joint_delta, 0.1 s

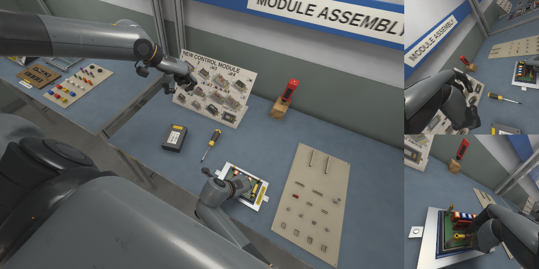R joints 5 2 -67 76 -38 -88 112, 394 22 908, 12 -5 -99, 79 -60 13, 0, tips 14 39 122, 24 53 125, 6 45 64, -14 43 57. L joints 18 110 -30 126 110 -33 -16, 488 329 1224, 0 0 -100, -76 65 0, 16, tips 18 -24 108, 26 -69 109, 6 -44 75, -13 -40 67. Torso joints 906. Base. Head 29 56. Camera 112 35 1649, 49 27 -83, 48 -88 0

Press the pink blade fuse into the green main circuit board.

R499502498500499501503501t501499500i500502500m500500500r500499500 L500502500501501501500501t500500500i500501500m500500500r500500500 E499500
